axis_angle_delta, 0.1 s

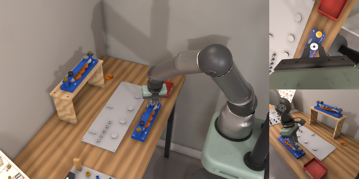R 428 0 70, 12 -20 -97, -86 -50 0, 27. Camera 122 903 1025, 30 -67 -67, -92 -39 -2

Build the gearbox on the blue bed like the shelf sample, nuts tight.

position: 0.1 -0.3 0.0; rotation: 0.93 0.36 0.10 0.2; gripper: 0.0
